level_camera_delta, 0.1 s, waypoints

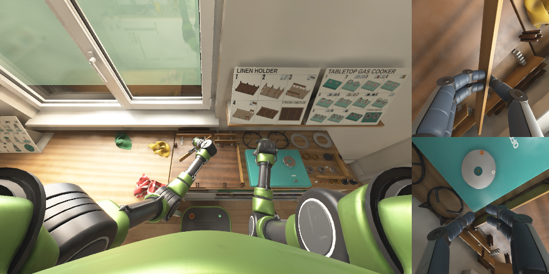R 338 821 400, 0 99 14, -52 12 -85, 19, tips 0 -19 145, 12 18 146, -12 18 147. L -67 876 447, -18 96 21, -63 -27 73, 0, tips 0 15 148, 12 0 139, -12 0 140. Base. Head 0 58. Camera 1774, 0 85 53, 100 0 0

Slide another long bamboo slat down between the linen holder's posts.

R500501500500500500501t500500500i500501500m500500500 L504501483500478500500t500472486i500516489m500516489 B500500500 E501500
